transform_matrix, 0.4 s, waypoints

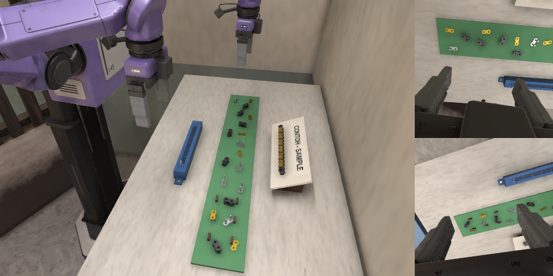R 393 -312 296, 0 0 -100, 0 100 0, 94. L 510 130 247, 0 0 -100, 0 -100 0, 94. Base. Camera 656 -802 643, -22 75 -62, 96 28 0
right matrix: -1.000 -0.001 0.001 0.393 -0.001 1.000 0.001 -0.312 -0.001 0.001 -1.000 0.296; gripper: 0.094
left matrix: 1.000 0.000 -0.001 0.510 0.000 -1.000 -0.003 0.130 -0.001 0.003 -1.000 0.247; gripper: 0.094
base: 0.000 0.000 0.000

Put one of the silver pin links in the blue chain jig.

right matrix: -1.000 -0.001 0.001 0.393 -0.001 1.000 0.001 -0.312 -0.001 0.001 -1.000 0.247
left matrix: 1.000 -0.001 -0.001 0.510 -0.001 -1.000 -0.002 0.129 -0.001 0.002 -1.000 0.198
